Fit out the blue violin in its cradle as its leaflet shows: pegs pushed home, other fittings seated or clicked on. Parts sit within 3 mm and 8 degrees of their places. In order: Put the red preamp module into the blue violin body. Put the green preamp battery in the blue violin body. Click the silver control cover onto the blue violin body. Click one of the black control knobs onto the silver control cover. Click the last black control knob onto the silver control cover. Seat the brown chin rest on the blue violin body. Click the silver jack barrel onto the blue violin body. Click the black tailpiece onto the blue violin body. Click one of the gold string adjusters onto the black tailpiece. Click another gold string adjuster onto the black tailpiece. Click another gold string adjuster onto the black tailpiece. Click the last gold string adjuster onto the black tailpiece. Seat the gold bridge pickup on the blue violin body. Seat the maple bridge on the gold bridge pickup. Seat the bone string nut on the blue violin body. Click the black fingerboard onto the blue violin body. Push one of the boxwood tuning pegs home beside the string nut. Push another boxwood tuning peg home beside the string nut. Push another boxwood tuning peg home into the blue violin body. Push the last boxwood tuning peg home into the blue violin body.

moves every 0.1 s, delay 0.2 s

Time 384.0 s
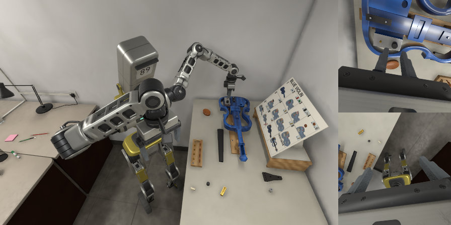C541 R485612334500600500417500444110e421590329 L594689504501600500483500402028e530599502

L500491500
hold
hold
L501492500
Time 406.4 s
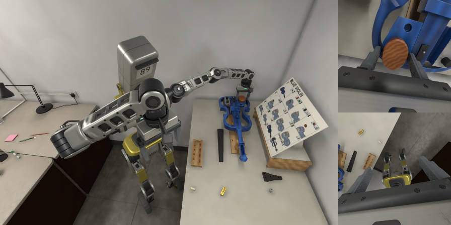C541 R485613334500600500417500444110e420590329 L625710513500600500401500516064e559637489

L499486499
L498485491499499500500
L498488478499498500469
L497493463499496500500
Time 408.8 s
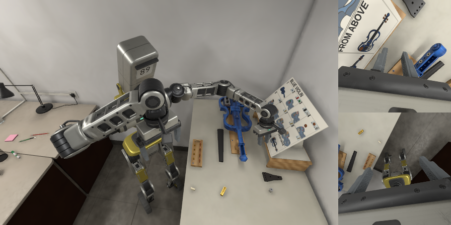C541 R485613334500600500417500444110e420590329 L616702393508598484405503469033e570650459

L495499444496493499500
L495500444497494500500
L495503445497494500500
L495513450497495500500
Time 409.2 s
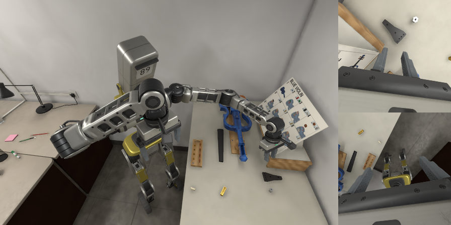C541 R485612334500600500417500444110e420590329 L614702368510597480409501459033e570652437

L496523459498496499500
L498530475499497499500
L499532488
L501527497
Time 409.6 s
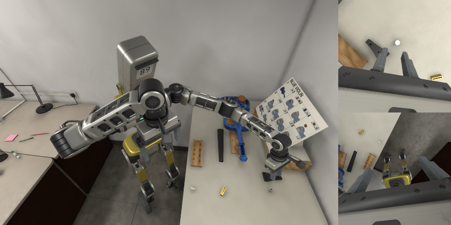C541 R485613334500600500417500444110e420590329 L612708348512597478412500453033e564654418

L501518499499500500500
L500509500
hold
hold
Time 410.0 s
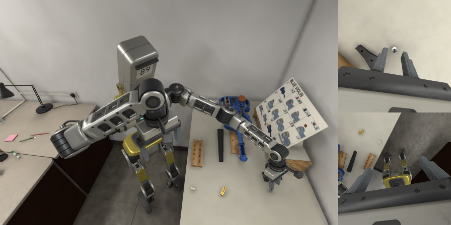C541 R485613334500600500417500444110e420590329 L612719346512597477412500452033e562657415

L501500501
L500501500
L500507499500502500500
L500513498500504500500
L500516499
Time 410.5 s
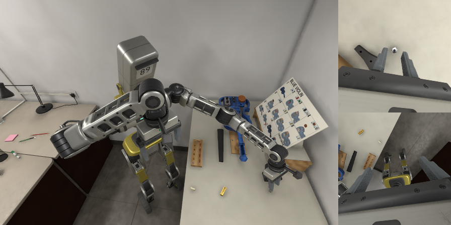C541 R485613334500600500417500444110e420590329 L612719346512597477412500453033e562658415

L500517499
L500515500
L500511500
L500507500
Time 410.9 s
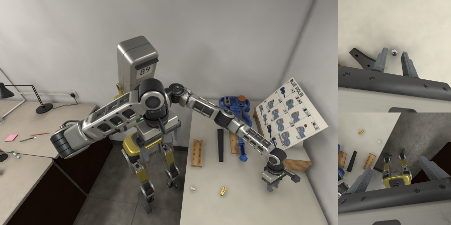C541 R485613334500600500417500444110e420590329 L612726345511597477411500455033e559659412

L500503499500500499467
hold
L500500501500500500500
hold
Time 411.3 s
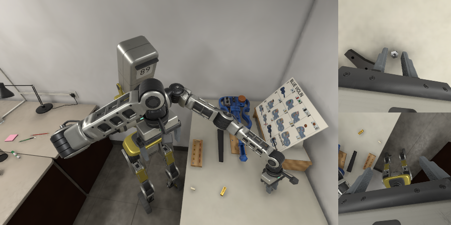C541 R485613334500600500417500444110e420590329 L612729345512597477411500455018e558660410

L500498500
L500488500
L500476501
L501463507500498501500
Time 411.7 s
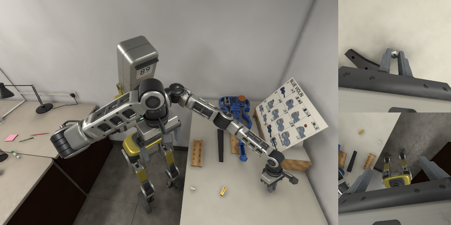C541 R485613334500600500417500444110e420590329 L612728345512597477411500455017e559660412

L501455515501494502500e518483529
L502460531501488503500
L503471547502483504500
L504484556502480504500
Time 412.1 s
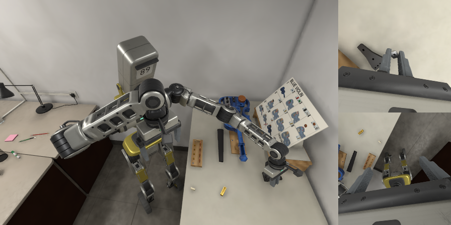C541 R485613334500600500417500444110e421590329 L613711350512597478414500449017e567655425

L504494559502479504500
L504498561502478504500
L504498561502478503500
L504498561502478503500
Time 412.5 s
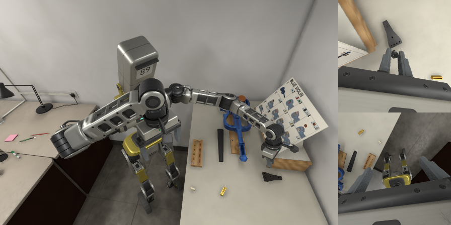C541 R485613334500600500417500444110e421590329 L614705371513598484430497429017e570653443

L504498561503477503500
L504498560503477502500
L504498560502478501500
L504498560502478501500
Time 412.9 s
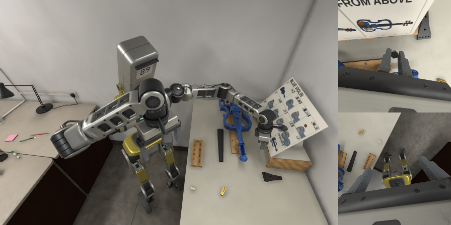C541 R485613334500600500417500444110e421590329 L615704402514599493463498407017e568647469

L504497560502478501500
L504497560501478500500
L504497560501478500500
L505497560502478499500e483480526
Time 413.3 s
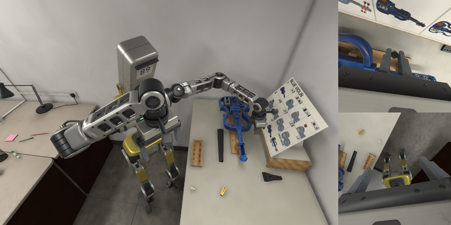C541 R485613334500600500417500444110e421590329 L616703425514599499492500400017e563640482

L505498560502478499500e483482522
L504497559502478498500
L504497560502478497500
L504497560502478497500
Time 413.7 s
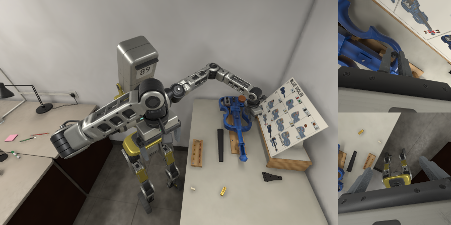C541 R485612334500600500417500444110e420590329 L618701455515599507530502405017e553628495

L504497559501479497500
L505497558501479497500
L504498554502480497500
L503503544502484497500
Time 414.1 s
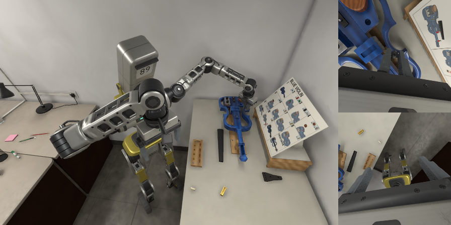C541 R485613334500600500417500444110e420590329 L619700482516598514560502420017e547622500

L502508532501489497500
L502512518501494498500
L501513506
L500509499
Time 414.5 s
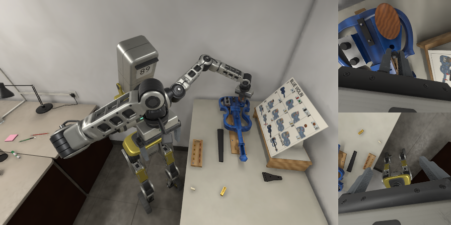C541 R485613334500600500417500444110e420590329 L620702499516597520576501435017e546621501

L500503499500500500500
hold
hold
hold
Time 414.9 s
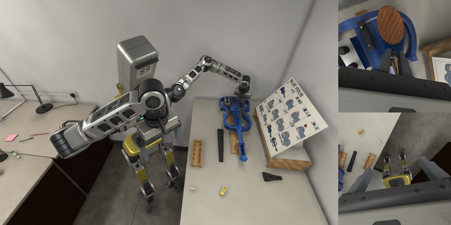C541 R485613334500600500417500444110e420590329 L620705500516597520577501436017e547622501

L499501500499499500500
L499502500
L500502500500499500500
L500503500
L500504500
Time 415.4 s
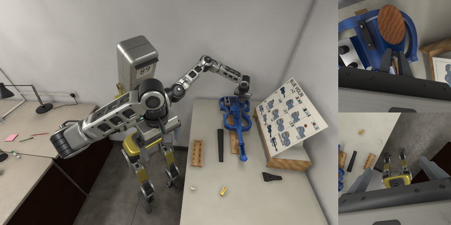C541 R485612334500600500417500444110e420590329 L620706500516597520577500437017e547622501

L500505500
L500505500
L500506500
L500507500
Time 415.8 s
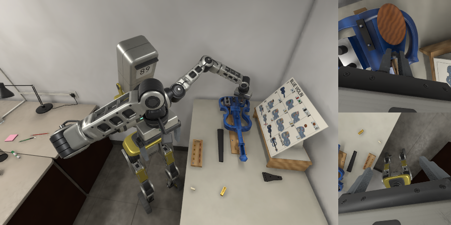C541 R485612334500600500417500444110e420590329 L620707500516597520577500437017e547622501

L500508500500500500500
L500509500
L499509500
L499508500
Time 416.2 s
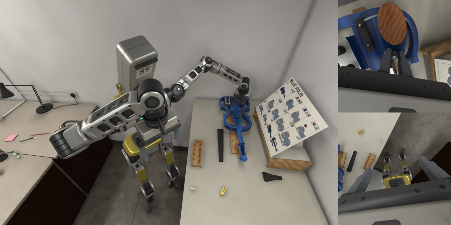C541 R484613333500600500417500444110e420590329 L620709500517597520578500437017e548623500

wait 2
L499504500
L499502500500500501515
L499502500500500501510
hold
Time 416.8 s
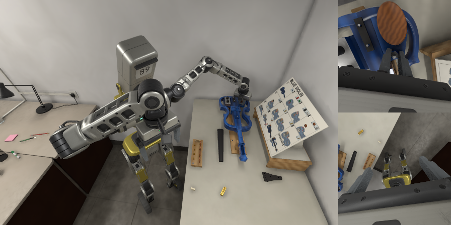C541 R485613334500600500417500444110e420590329 L620709500517597520578500437017e548623500

hold
L500498500
L500491500
L500483499500501500500
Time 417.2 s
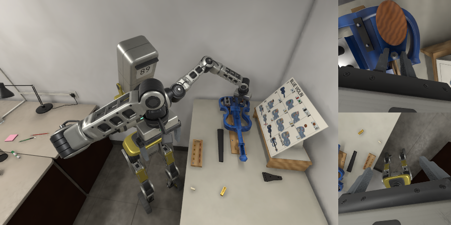C541 R485612334500600500417500444110e420590329 L620710500516597520578500437027e548623500

L501476494500508502500
L503473487501517505540
L505471480502526507540
L506470475502533508540
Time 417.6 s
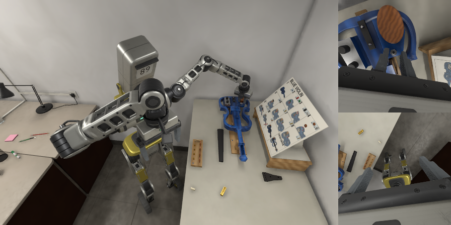C541 R485612334500600500417500444110e420590329 L620701498516597519572502430027e546621501

L506469472502536509540
L506469472501537509539
L507469473501536508500
L507470474501534507500
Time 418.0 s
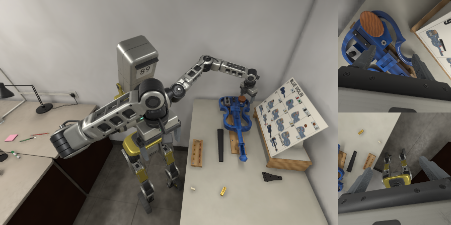C541 R485612334500600500417500444110e420590329 L622689488512598515535510407099e548621500

L505475478500530505500
L504480482500525504500
L503485487500518503500
L502491491500512502500
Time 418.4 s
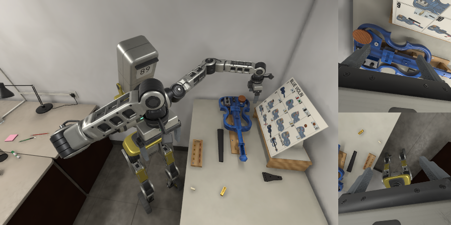C541 R485613334500600500417500444110e420590329 L625676477508599510483511402108e553625496

L501495495500506501500
hold
hold
hold
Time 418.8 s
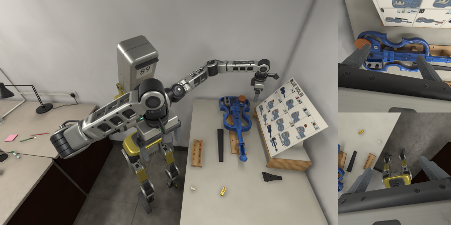C541 R485613334500600500417500444110e420590329 L626671473507599508463510408108e555627493

B500500496
B500500486
B500500471
R499500499 L500500498 B500500457
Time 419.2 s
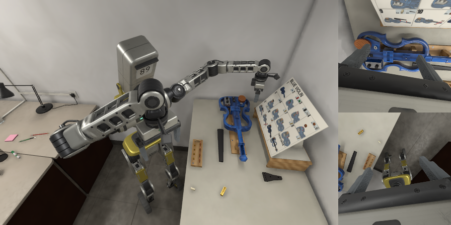C541 R483612333500600500416500446110e419590329 L627672470507599508462510408108e557627491

B500500446
L500500498 B500500437
R499500500 B500500431
B500500430
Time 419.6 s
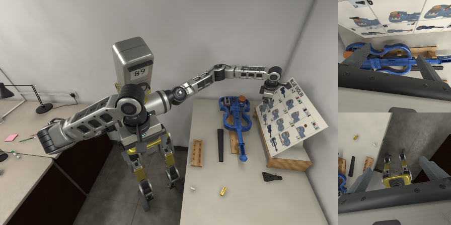C541 R468612328500600500408500460110e403590335 L632672439508599507447510415108e566627472

B500500432
B500500437
B500500445
B500500456
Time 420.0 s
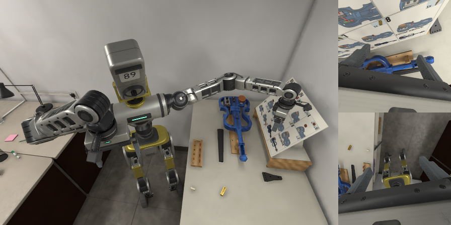C541 R446612325500600500402500480110e385590345 L630672400509599505431510428108e573627445

R501500500 L501500501 B500500470
B500500485
R502500500 L501500502
L501500502
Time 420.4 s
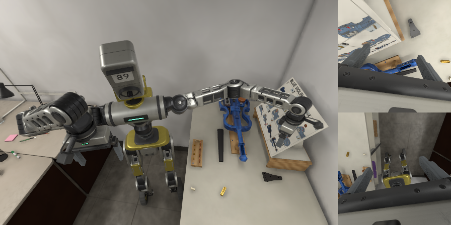C541 R436613325500600500401500490110e377590351 L627672381510599504424510436108e574627432

hold
hold
L500498500
L500490499
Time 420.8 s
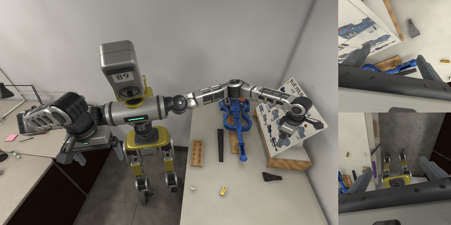C541 R437613325500600500401500490110e378590351 L627672382510599504424510435108e574627433

L499482496500503500500
L497482490501512502500
L496489484501522503500
L495503478501530504500
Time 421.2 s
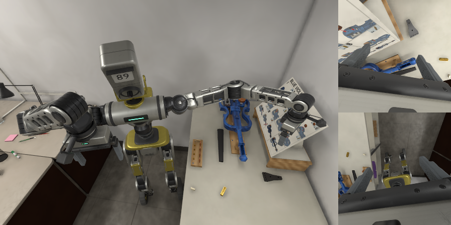C541 R437612325500600500401500490110e378590351 L626665380509600504419509442108e575629429

L493515475501533505500
L493532476501531504500
L495546480500527503500
L496552485500521502500
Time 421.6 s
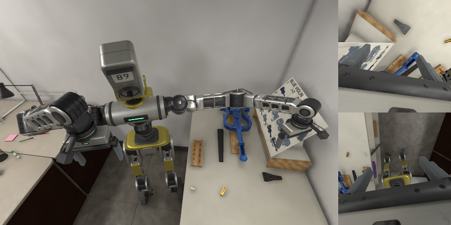C541 R437613325500600500401500490110e378590351 L624672370503600502401503485108e576637421

L497551489499516502500
L498549492499511501500
L499547495499506501500
L499545497500503500500
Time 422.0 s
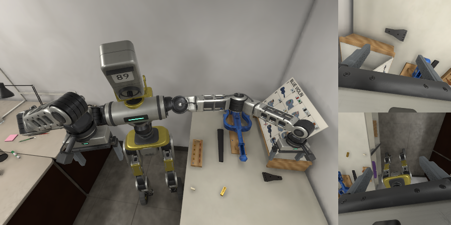C541 R437613325500600500401500490110e378590351 L623692365500600501400500510108e576639420

L500543499500501500500
L500540500
L500534500
L500526500
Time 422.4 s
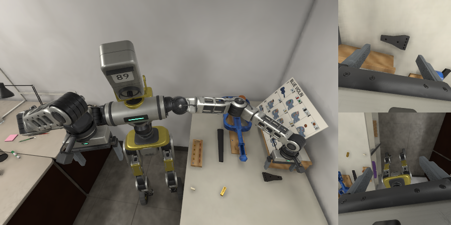C541 R437613325500600500401500490110e378590351 L622714364500600500401500514108e575647416

L500517500
L500508500
hold
hold
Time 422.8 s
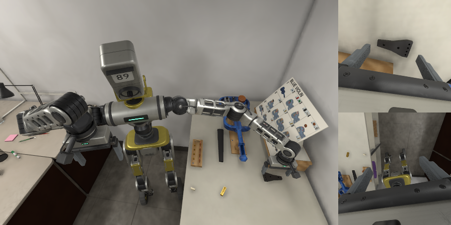C541 R437613325500600500401500490110e378590351 L622722364500600500401500514108e574651415

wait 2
L501506500
L501513500
L501517499
L501517499
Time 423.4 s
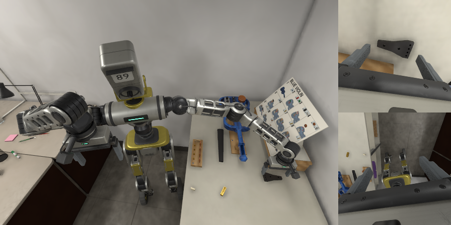C541 R437613325500600500401500490110e378590351 L623725364500600500401500514108e574652414

L500515499
L500511500
L500506500
L500502500500500499460
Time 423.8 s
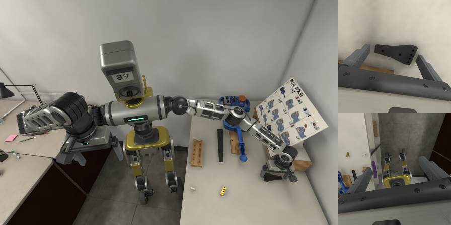C541 R437613325500600500401500490110e378590351 L623731364500600500401500514108e573656412

L500501500500500500460
L500500500500500500460
L500500500500500500490
L500498500500500500490
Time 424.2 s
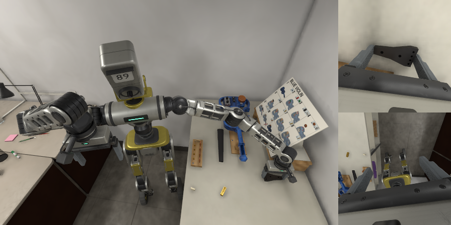C541 R437613325500600500401500490110e378590351 L623732364500600500401500514091e573657411

L500489500500500500490
L499476499500499500500
L496462494500495500500
L492452487500491500500
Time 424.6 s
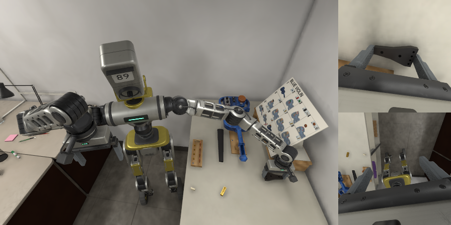C541 R437613325500600500401500490110e378590351 L623727363500600500401500513091e573654413

L489448480500488500500
L487448476500485501500
L486449475500484501500
L486449475500484500500
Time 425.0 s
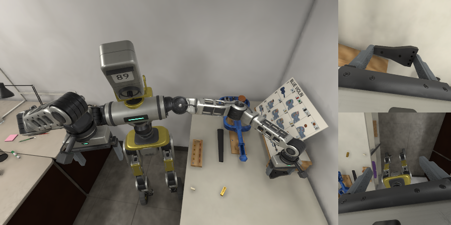C541 R437612325500600500401500490110e378590351 L619707357501600500400501498091e575648414

L486449475500485500500
L486451475500485500500e494491472
L488457478500487500500
L491465483500489500500
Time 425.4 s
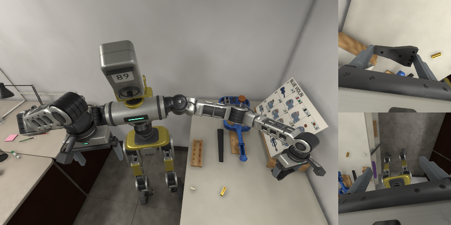C541 R437613325500600500401500490110e378590351 L612682344500600500404500471091e573645402

L493475488500492500500
L495484492500496500500
L498493496500498500500
L500498499
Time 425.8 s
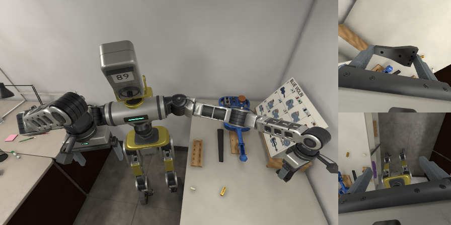C541 R437613325500600500401500490110e378590351 L609670338500600500408500460091e571641393

hold
hold
B500500502
B500500509
B500500519
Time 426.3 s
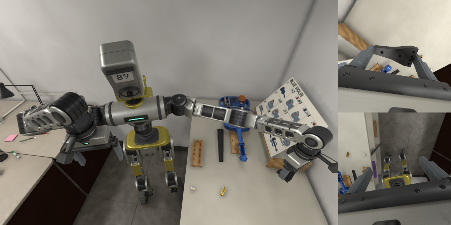C541 R437613325500600500401500489110e378590351 L609669338500600500409500459091e571641393

B500500529
L501501501 B500500538
R501500500 L501500501 B500500546
B500500553
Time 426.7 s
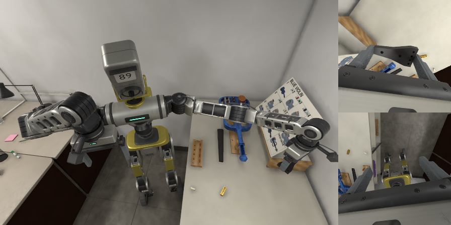C541 R445613325500600500402500481110e384590346 L616669353500600500413500451091e573641404

L500500501 B500500560
L500500501 B500500567
R501500501 B500500572
L500500501 B500500575
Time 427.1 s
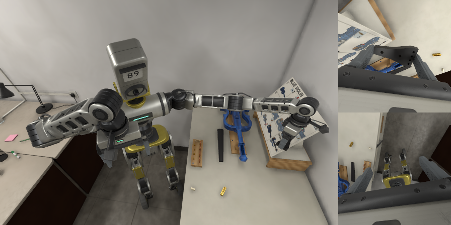C541 R461613326500600500406500466110e395590339 L626669380500600500421500438091e575641421

L500500501 B500500577
B500500578
B500500578
B500500577
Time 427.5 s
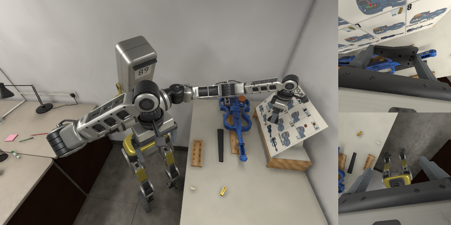C541 R484613333500600500416500445110e417590330 L631669424500600500438500422091e573641451

B500500575
B500500572
B500500567
B500500561
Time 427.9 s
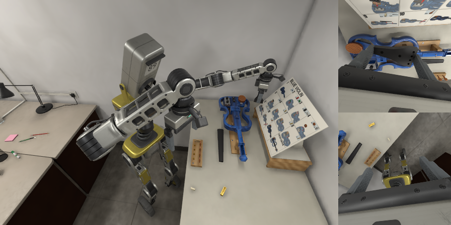C541 R507613347500600500434500425110e446590326 L625669473500600500461500408091e560641487

B500500554
L500500499 B500500546
R499500499 B500500537
B500500529
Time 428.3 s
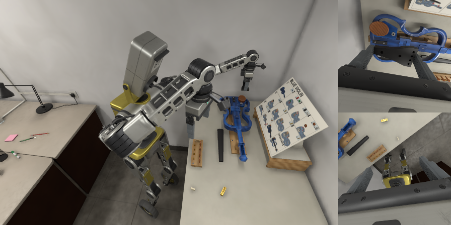C541 R520613359500600500448500415110e463590328 L614669504500600500477500403091e548641506

L500499499 B500500520
R500500499 B500500510
L501500498
hold
